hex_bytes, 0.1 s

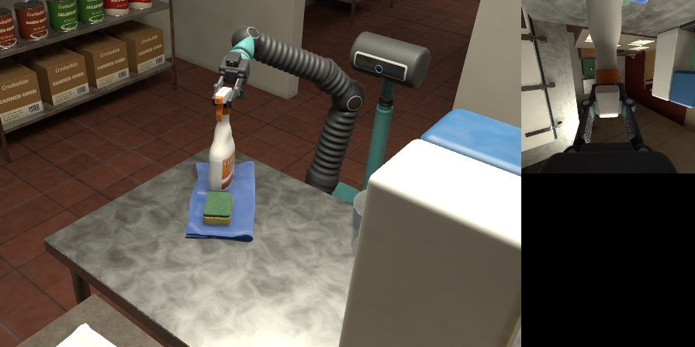R -68 615 1234, -21 30 -93, 98 1 -22, 24. Camera 1769, 2 56 83, 100 -4 0

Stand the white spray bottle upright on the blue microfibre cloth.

7F980181D7FF81F805FF5
